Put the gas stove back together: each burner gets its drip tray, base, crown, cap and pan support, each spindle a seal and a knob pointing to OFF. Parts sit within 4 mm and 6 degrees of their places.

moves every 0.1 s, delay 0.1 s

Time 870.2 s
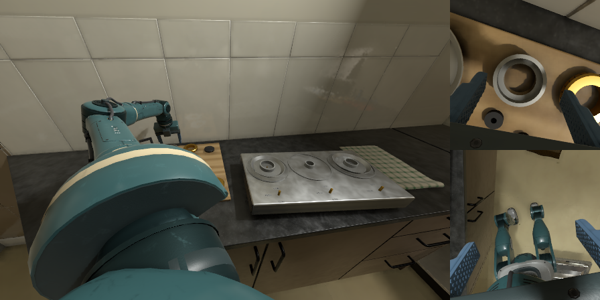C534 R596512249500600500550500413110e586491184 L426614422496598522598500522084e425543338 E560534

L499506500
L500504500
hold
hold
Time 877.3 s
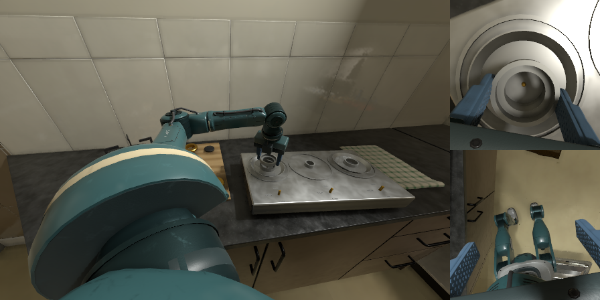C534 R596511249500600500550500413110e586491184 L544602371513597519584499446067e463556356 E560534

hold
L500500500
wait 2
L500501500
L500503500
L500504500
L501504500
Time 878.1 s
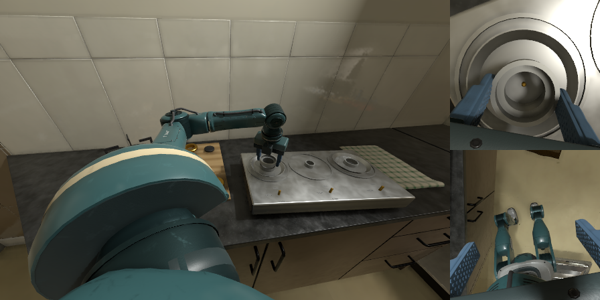C534 R596511249500600500550500413110e586491184 L544603370513597519584499446067e463556356 E560534

L501504500
L501504500
L500504500
L500504500
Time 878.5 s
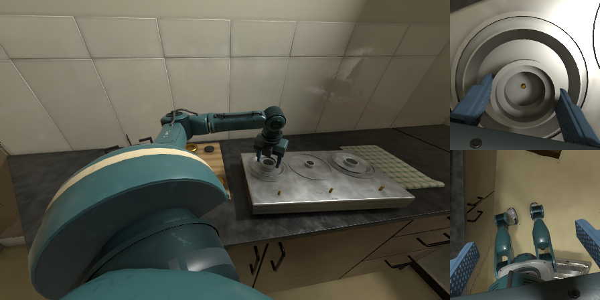C534 R596511249500600500550500413110e586491184 L544605370513597519584499446067e463557356 E560534

L500503500
L500503500
hold
L500500500
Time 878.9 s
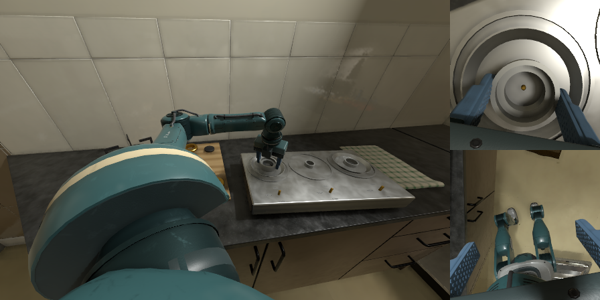C534 R596512249500600500550500413110e586491185 L544606371513597519584499446067e463557356 E560534

hold
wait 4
L500500500500500500515
hold
hold
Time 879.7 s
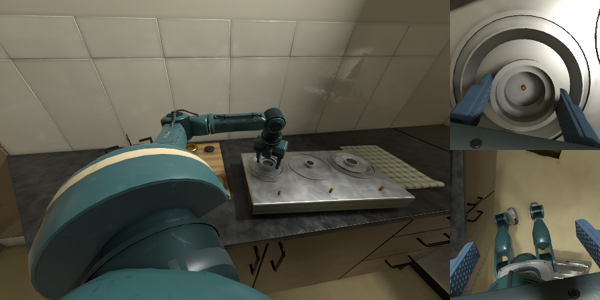C534 R596511249500600500550500413110e586491184 L544606371513597519584499446072e463557356 E560534

hold
hold
L500497500
L500493500
L500488500
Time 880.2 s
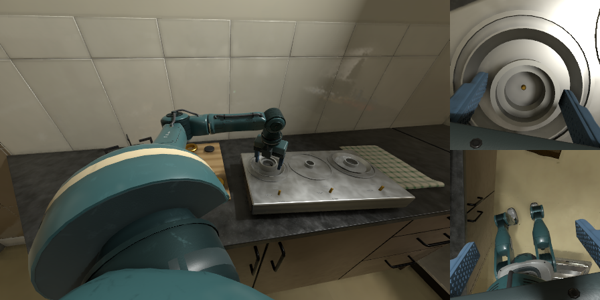C534 R596511249500600500550500413110e586491184 L544606370513597519584499446082e463557356 E560534

L500483500
L501483500
L500488500
L500494500
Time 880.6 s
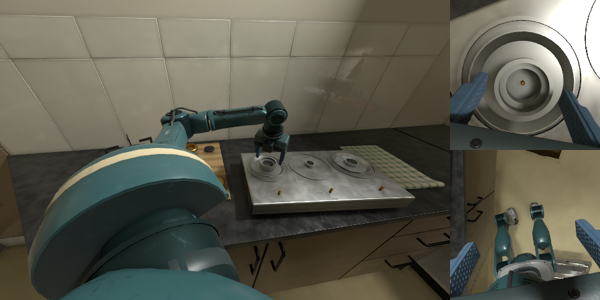C534 R596511249500600500550500413110e586491185 L544599371513597519584499446082e464556356 E560534

hold
hold
L493495505500499502460
L485491511500497504460
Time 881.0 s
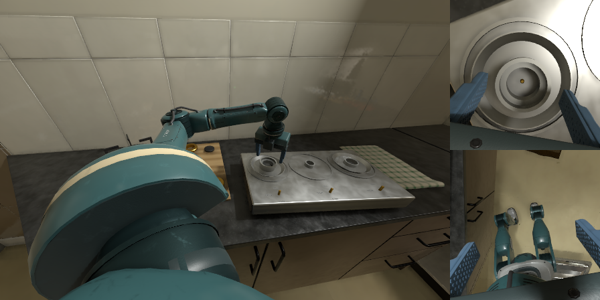C534 R596511249500600500550500413110e586491184 L544598370513597519584499446082e464555356 E560534

L472488517499494507460
L461488521499491509460
L455488523499490510460
L454489523499490511460
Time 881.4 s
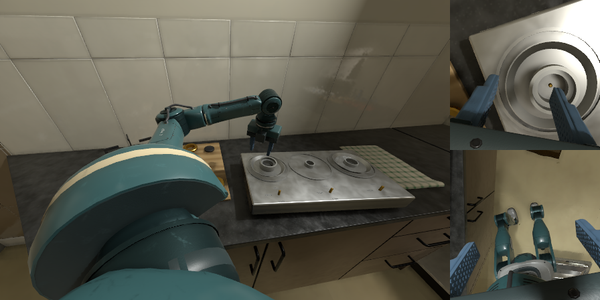C534 R596511249500600500550500413110e586491184 L533593377502598519588507454054e460553356 E560534

L451493524499489512463
L449498524499489512500
L447501522499489512500
L446501520499489512500
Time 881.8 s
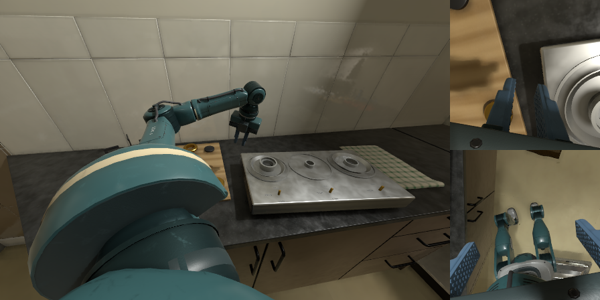C534 R596511249500600500550500413110e586491184 L512590387483597516592521468018e453551354 E560534

L447501520499489512500
L448501522499489512500
L450501521500489512500
L453501519500489512500
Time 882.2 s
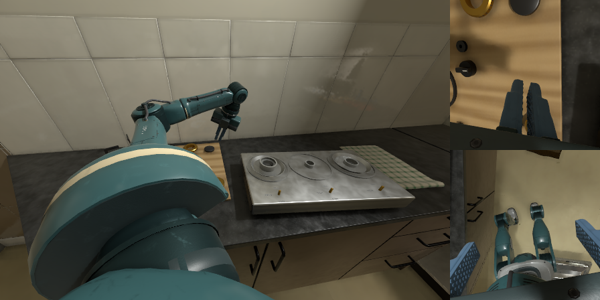C534 R596511249500600500550500413110e586491185 L491590395467594510592535481007e447549352 E560534

L463501514499492509500
L473501510499494507500e498498500
L477501508500495506500e499498500
L478500508500495505500e499499500
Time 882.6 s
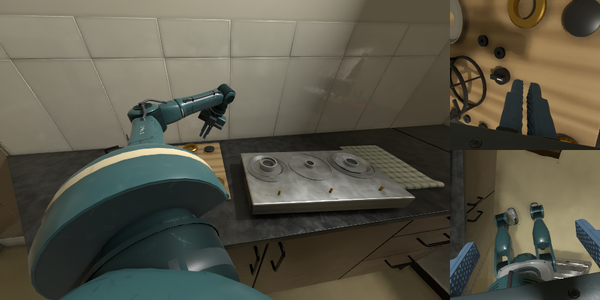C534 R596512249500600500550500413110e586491184 L472591403451587503587549494007e445549351 E560534

L471501511500494507500e499500500
L460501514500492509500e499501500
L456504514499493508500e498501499
L460507511499495505500e495500498
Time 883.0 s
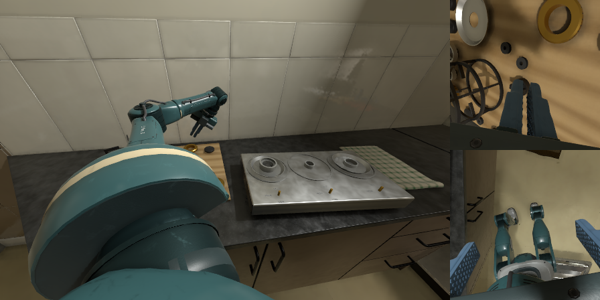C534 R596512249500600500550500413110e586491184 L458591408442581497581558502007e445549351 E560534

L465511507500497503500
L467514504
L468516504500500501500e489499495
L468516504500499501500e492501496
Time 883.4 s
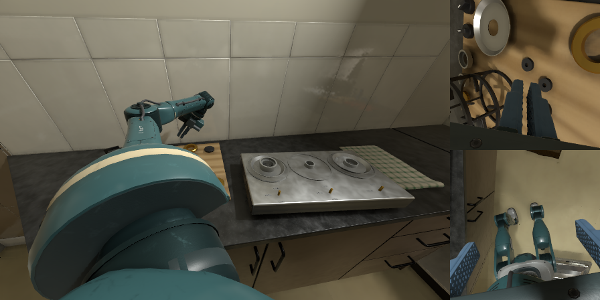C534 R596512249500600500550500413110e586491184 L442596411438578493578563506007e442548350 E560534

L469516504500499501500e494500497
L469515505501499501500e496499498
L469516505e499500499
L469516505500500501500e500501500
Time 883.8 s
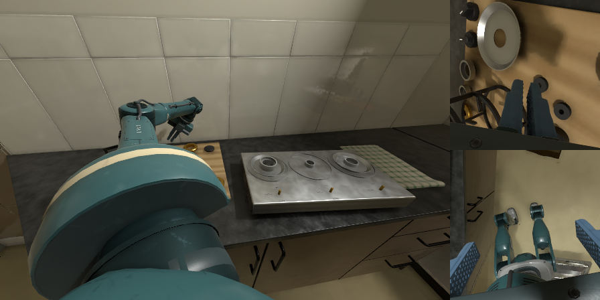C534 R596511249500600500550500413110e586491185 L428602413437577492577564507007e439548348 E560534

L473516503500500501500e501502501
L477517502e503504501
L483517502e504505502
L488517502e506505503
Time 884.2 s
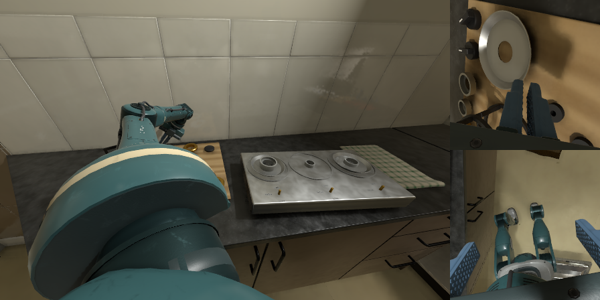C534 R596511249500600500550500413110e586491185 L416609415436576492576565507007e440548348 E560534

L491515501500500500500e506503503
L492512500e505502502
L494509500
L494506499
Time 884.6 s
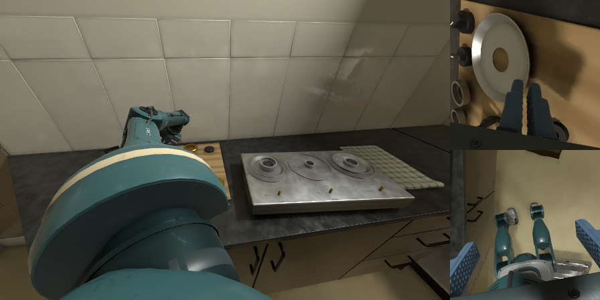C534 R596512250500600500550500413110e586491184 L411617415436576491576565507007e442551350 E560534

L495504499
L496503500
L498502500
L499502500
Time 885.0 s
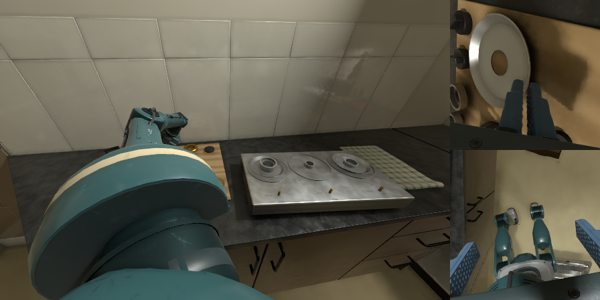C534 R596512249500600500550500413110e586491184 L409619415436576492576565508007e443552350 E560534

hold
hold
hold
L500501499
L500503499
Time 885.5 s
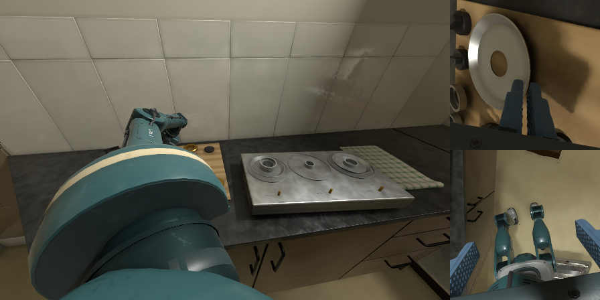C534 R596512249500600500550500413110e586491184 L409619415436576492576565508007e443552350 E560534

L499504499
L498505500
L497504500
L497503499
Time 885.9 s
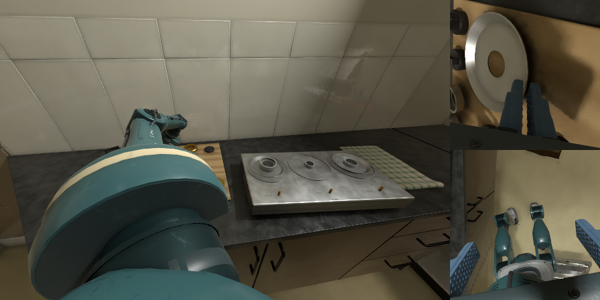C534 R596512249500600500550500413110e586491184 L408621415436576492576565508007e443553350 E560534

L497503499
L497502499
L497502500
L498502500
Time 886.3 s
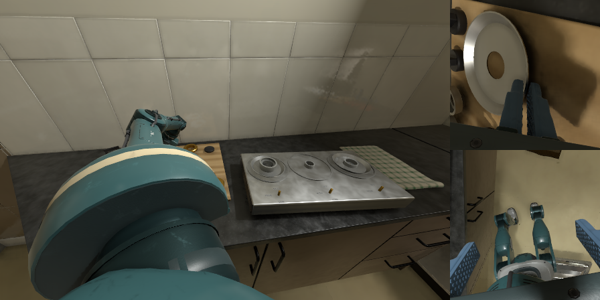C534 R596512249500600500550500413110e586491184 L407622414436576492576565508007e443553350 E560534

L499502500
hold
hold
L500500500500500500493
L499500500
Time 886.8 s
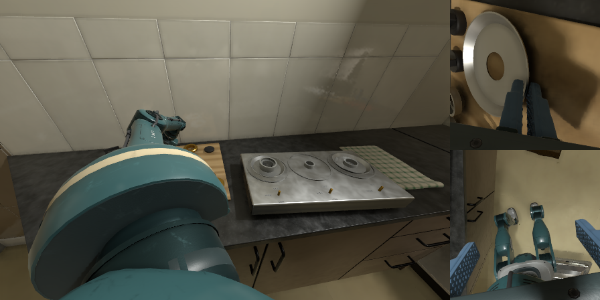C534 R596512249500600500550500413110e586491184 L407623414436576492576565507007e443554350 E560534

L499501500
hold
hold
L500497500
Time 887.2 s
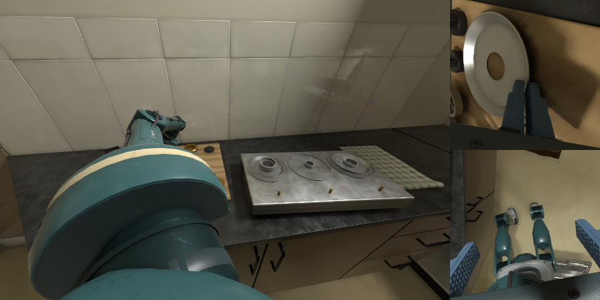C534 R596512249500600500550500413110e586491184 L406623414435576492576565508004e443554350 E560534

L501493500
L501487499
L502483499
L505479500500500501500
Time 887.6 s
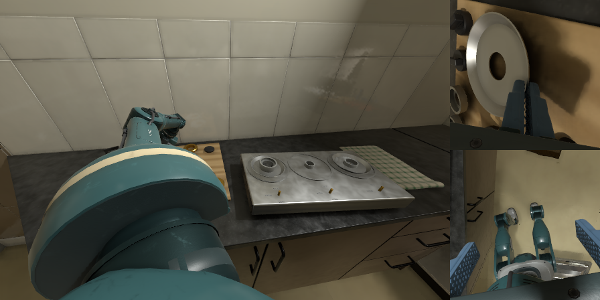C534 R596512249500600500550500413110e586491184 L407619414436576492576565507004e442552349 E560534

L511476500500501502500
L518474501500501502500
L524474501500502502500
L528475500499503502500
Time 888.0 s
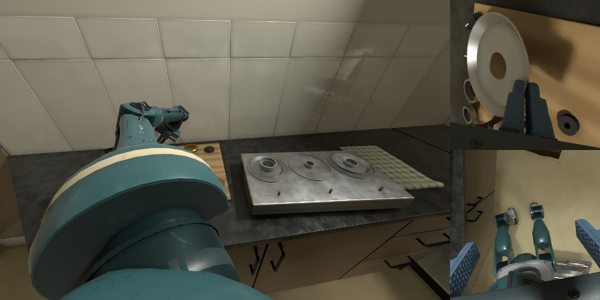C534 R596512249500600500550500413110e586491184 L413608414434575493575566507004e438548348 E560534

L532478499499504502500
L536484496500505502500
L541489493500506501500
L544491493500507500500
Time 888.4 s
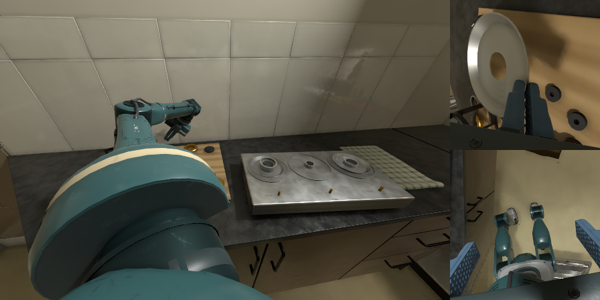C534 R596512249500600500550500413110e586491184 L428600413432573497573568501004e438546347 E560534

L546491494500508500500
L546490494500508500500
L545490493499507500500
L545490492499507500500
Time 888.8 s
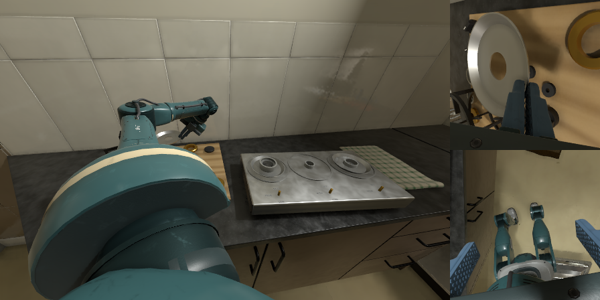C534 R596512249500600500550500413110e586491184 L447595410432573505573568493004e439547348 E560534

L544491492500508500500
L535494494500507500500
Re500500500 L525497496500505500500e510499505
L520499497500504500500e509495504
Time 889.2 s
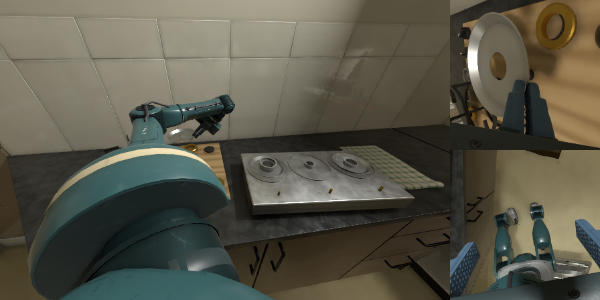C534 R596512249500600500550500413110e586491184 L464592407433573512572568485004e445550351 E560534

Re500498499 L522498497500505500500e509493504
Re499499499 L528498493500508500500e510494504
Re498500500 L537498488500512500500e511494504
L545497485500515500500e515494505
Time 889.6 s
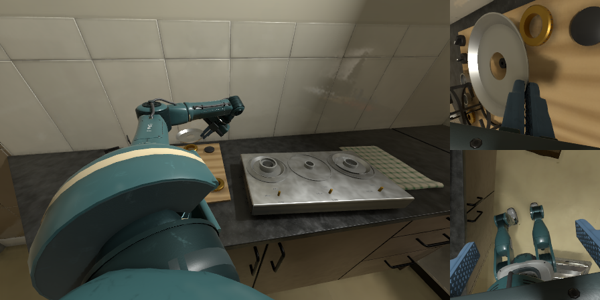C534 R596512249500600500550500413110e586491184 L475592405435573519570568477004e449548353 E560534

L548497485500516500500e519495506
L550498484500517501500e523495506
L552499483500516500500
L554499483500516500500
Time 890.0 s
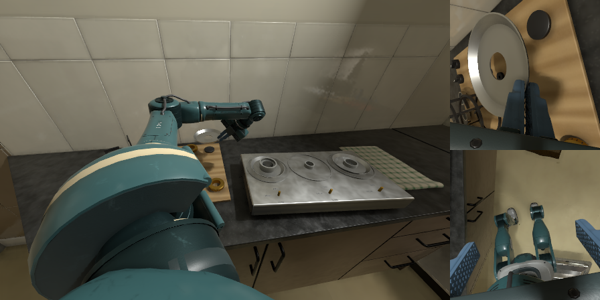C534 R596513249500600500550500413110e586491184 L496591398441573535562568461004e457546355 E560534

L552500483500516500500
L549499484500517500500
L546498486499517500500
L533498490500512500500e520494500
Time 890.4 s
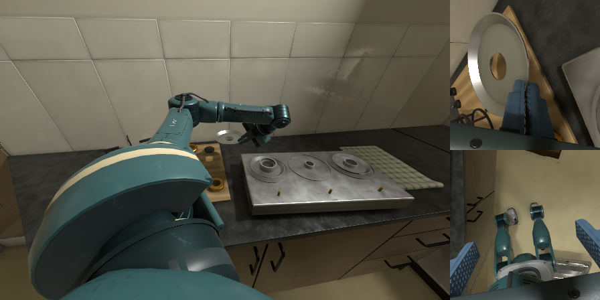C534 R596512249500600500550500413110e586491184 L519591391452573548550568447004e470545357 E560534

Re501503501 L514499496500505500500
L502499500
hold
hold
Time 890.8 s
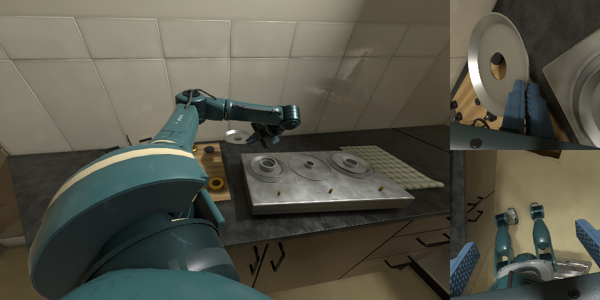C534 R596512250500600500550500413110e586491184 L525590389455573551546568443004e476542357 E560534

hold
L512501494501508500500
L524502489501515500500
L527501487500518500500
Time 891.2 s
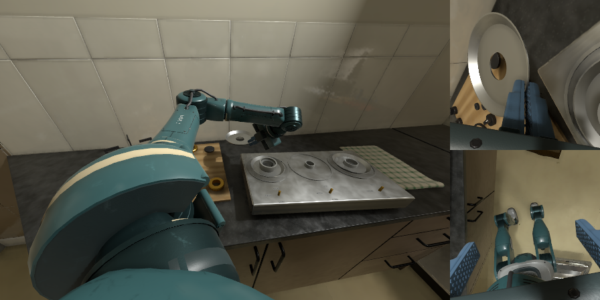C534 R596512249500600500550500413110e586491184 L528590388460573555541568440004e476542357 E560534

L525500487500518500500
L524500487500518500500
L525501487500518500500
L525501487500518500500
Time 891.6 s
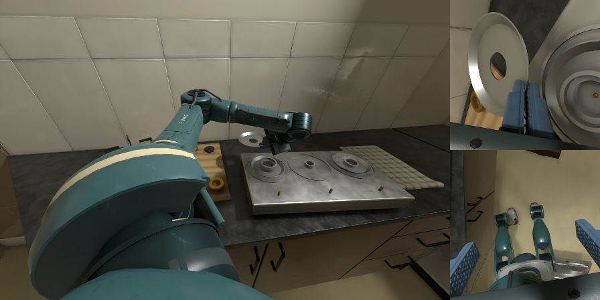C534 R596512249500600500550500413110e586491184 L540591382476573564523568431004e479542357 E560534

L525501487500517500500
L525501486500517500500
L525500486500518500500
L525500486500518500500
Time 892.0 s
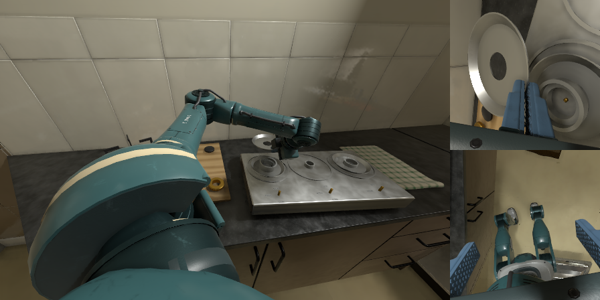C534 R596512249500600500550500413110e586491184 L551591376494573568504568427004e482542357 E560534

L524501486500518500500
L523502486500518500500
L522502488500518499500
L520502489500518499500
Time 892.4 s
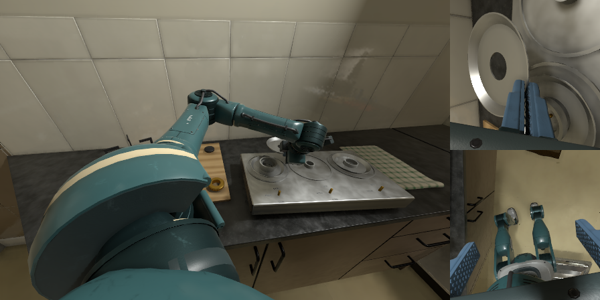C534 R596512249500600500550500413110e586491184 L561592371512573567484568428004e484542357 E560534

L518501490500518500500
L518501490500518500500
L518501491500517500500
L518502491500517500500e498498500
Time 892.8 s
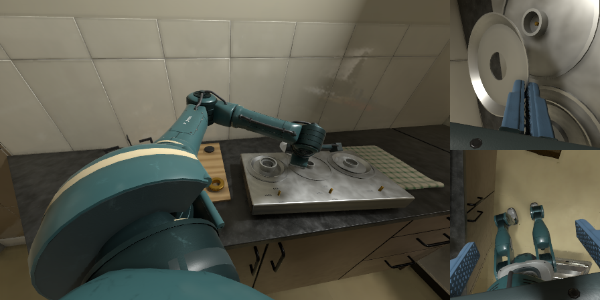C534 R596512249500600500550500413110e586491184 L570592366530573561465568435004e483542357 E560534

L518502492500517500500e498498500
L516504492500516499500e498500500
L513507493500513499500
L508510495500508500500
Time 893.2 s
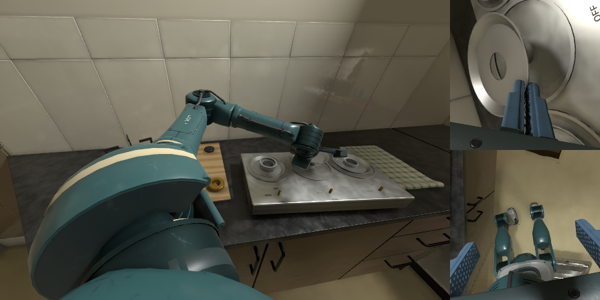C534 R596512249500600500550500413110e586491184 L577594363544573552451568446004e483542357 E560534

L504511497
L502510499500501500500
L500507500
L500504500
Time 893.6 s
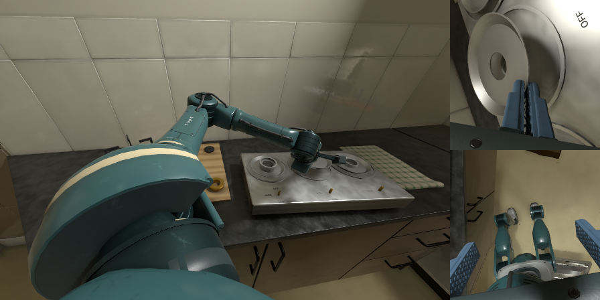C534 R596512249500600500550500413110e586491184 L579599362547574549448568448004e483544357 E560534

L500502500
L500501500
hold
hold
L500500500501500499500
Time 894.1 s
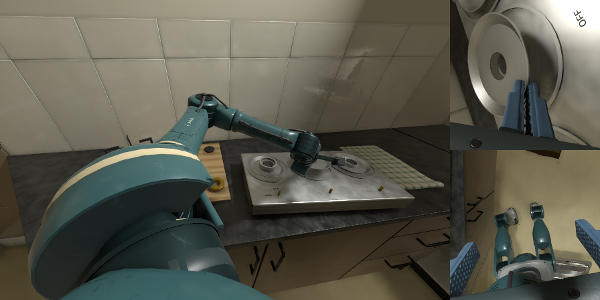C534 R596512249500600500550500413110e586491184 L579600362547574549448568448004e484544357 E560534

L500502501
L500503501501500499500
L500504501501500499500
L500505500501500499500
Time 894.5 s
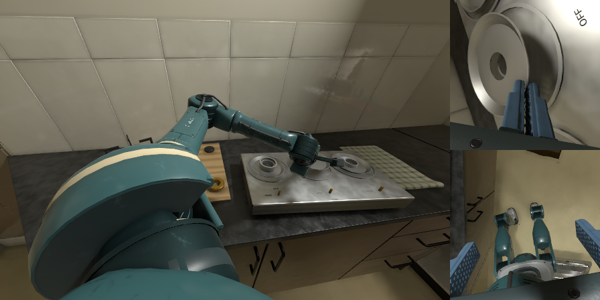C534 R596512249500600500550500413110e586491184 L579600362548572550449569449004e483545357 E560534

L500505500
L500504500
hold
hold
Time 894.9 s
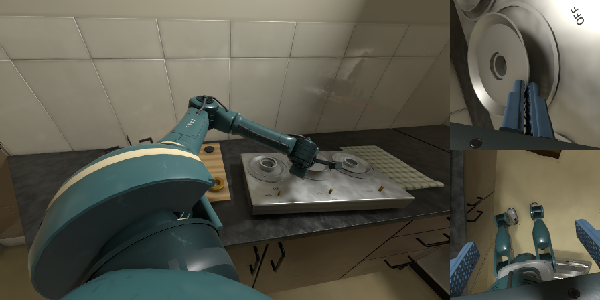C534 R596512249500600500550500413110e586491184 L579602362548572550449570449004e484546357 E560534

L500500500
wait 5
L500500499
hold
L501501500
L501502500
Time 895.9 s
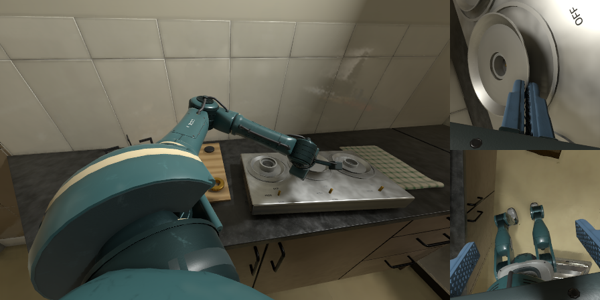C534 R596512249500600500550500413110e586491184 L579603362548572550449570449004e484546357 E560534

L500503499
L500504499
L500506499
L500505500
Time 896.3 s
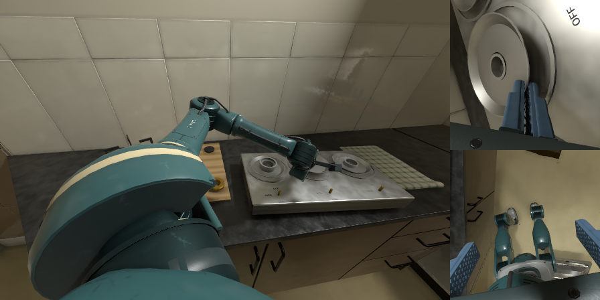C534 R596512249500600500550500413110e586491184 L579604362548572551449570450004e484546357 E560534

L500505500
L500504500
L500503500
L500502500
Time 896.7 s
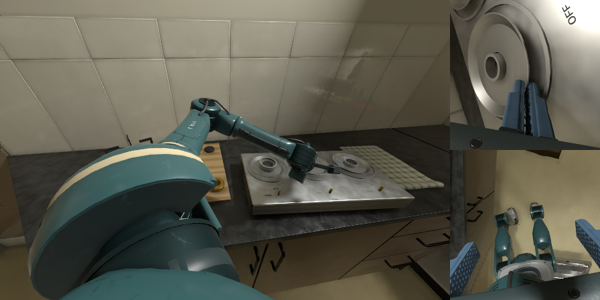C534 R596512249500600500550500413110e586491184 L579606362548572550449569449004e485547357 E560534

L500501500
hold
L500500500
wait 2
L500500500500500500515
L500500500500500500505
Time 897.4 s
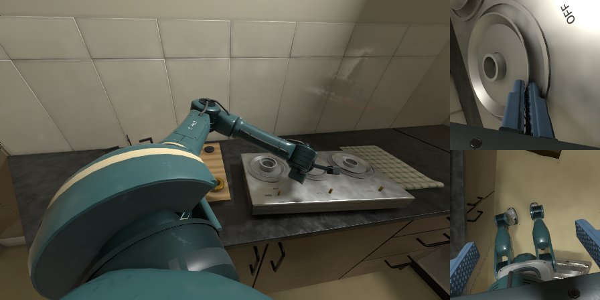C534 R596512249500600500550500413110e586491184 L579607362548572550449570449004e485548357 E560534

L499499499
L497499497
L496493497
L494486497
